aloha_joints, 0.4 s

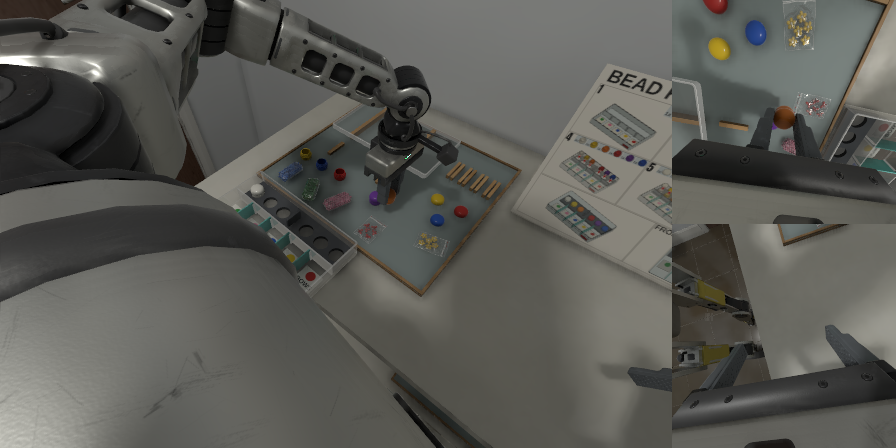R joints 93 55 -116 120 -81 43 -39, 351 -111 943, -4 50 -86, 100 8 0, 110. L joints 86 58 -112 93 -94 64 -46, 445 321 875, 1 0 -100, -99 -11 -1, 27. Torso joints 476. Base. Head 50 53. Camera 88 57 1341, 39 46 -80, 77 -64 0
[1.493, 1.005, -1.954, 1.629, -1.646, 1.116, -0.807, 0.25, 1.619, 0.954, -2.020, 2.097, -1.416, 0.758, -0.681, 1.00, 0.476, 0.000, 0.000, 0.000, 0.873, 0.921]

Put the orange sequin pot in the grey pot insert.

[1.514, 1.320, -1.973, 1.849, -1.717, 1.132, -0.893, 0.19, 1.619, 0.954, -2.020, 2.098, -1.417, 0.759, -0.680, 1.00, 0.476, 0.000, 0.000, 0.000, 0.873, 0.920]
